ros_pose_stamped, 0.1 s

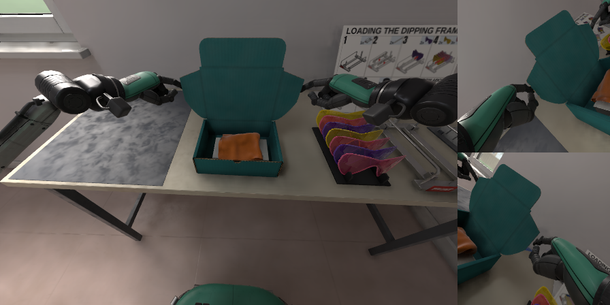R 591 -208 140, 44 23 -87, 77 40 50, 0, tips 33 78 95, 29 110 121, 5 40 64, -10 38 58, -22 37 54. L 596 204 138, 44 -23 -87, -76 41 -50, 0, tips 33 -78 95, 29 -110 121, 5 -40 64, -10 -38 58, -22 -38 55. Base. Head 3 34. Camera 193 5 389, 67 5 -74, 6 -100 -1
right_pose: {position: {x: 0.5907, y: -0.2085, z: 0.1396}, orientation: {x: 0.498, y: 0.827, z: 0.222, w: 0.134}}
right_gripper: {position: 0.0000}
right_thumb: {thumb_x: 0.0329, thumb_y: 0.0781, thumb_z: 0.0946}
right_index: {index_x: 0.0286, index_y: 0.1098, index_z: 0.1212}
right_middle: {middle_x: 0.0055, middle_y: 0.0401, middle_z: 0.0640}
right_ring: {ring_x: -0.0099, ring_y: 0.0376, ring_z: 0.0585}
right_little: {little_x: -0.0219, little_y: 0.0372, little_z: 0.0544}
left_pose: {position: {x: 0.5964, y: 0.2039, z: 0.1385}, orientation: {x: -0.496, y: 0.829, z: -0.221, w: 0.132}}
left_gripper: {position: 0.0000}
left_thumb: {thumb_x: 0.0328, thumb_y: -0.0781, thumb_z: 0.0947}
left_index: {index_x: 0.0291, index_y: -0.1103, index_z: 0.1215}
left_middle: {middle_x: 0.0055, middle_y: -0.0404, middle_z: 0.0639}
left_ring: {ring_x: -0.0097, ring_y: -0.0377, ring_z: 0.0584}
left_little: {little_x: -0.0217, little_y: -0.0376, little_z: 0.0547}
base: {forward: 0.0000, left: 0.0000, turn_left: 0.000}
head: {pan: 0.058, tilt: 0.594}

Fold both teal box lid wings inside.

right_pose: {position: {x: 0.5868, y: -0.2057, z: 0.1382}, orientation: {x: 0.497, y: 0.828, z: 0.221, w: 0.134}}
right_thumb: {thumb_x: 0.0325, thumb_y: 0.0784, thumb_z: 0.0950}
right_index: {index_x: 0.0289, index_y: 0.1107, index_z: 0.1214}
right_middle: {middle_x: 0.0055, middle_y: 0.0404, middle_z: 0.0643}
right_ring: {ring_x: -0.0100, ring_y: 0.0376, ring_z: 0.0583}
right_little: {little_x: -0.0221, little_y: 0.0374, little_z: 0.0550}
left_pose: {position: {x: 0.5928, y: 0.2017, z: 0.1390}, orientation: {x: -0.497, y: 0.829, z: -0.219, w: 0.134}}
left_thumb: {thumb_x: 0.0327, thumb_y: -0.0786, thumb_z: 0.0945}
left_index: {index_x: 0.0292, index_y: -0.1101, index_z: 0.1215}
left_middle: {middle_x: 0.0055, middle_y: -0.0399, middle_z: 0.0643}
left_ring: {ring_x: -0.0097, ring_y: -0.0378, ring_z: 0.0587}
left_little: {little_x: -0.0215, little_y: -0.0376, little_z: 0.0548}
base: {forward: 0.0000, left: -0.0001, turn_left: 0.000}
head: {pan: 0.060, tilt: 0.593}
